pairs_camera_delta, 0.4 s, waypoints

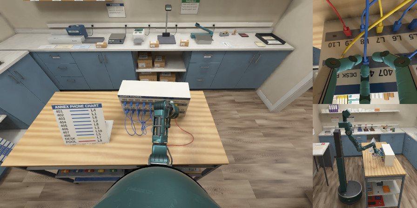R 94 28 844, 6 -13 99, -78 -62 -4, 22, tips 0 -16 152, 23 13 152, -14 8 153. Base. Head 0 50. Camera 828, 0 -64 -77

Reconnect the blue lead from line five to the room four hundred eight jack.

position x=+0 y=+0 z=+0 grip=-16 thumb thumb_x=+0 thumb_y=+8 thumb_z=+0 index index_x=-15 index_y=-8 index_z=-2 middle middle_x=+0 middle_y=+0 middle_z=-1 | base forward=+0 left=+0 turn_left=+0.0 | head pan=+0.5 tilt=+0.0
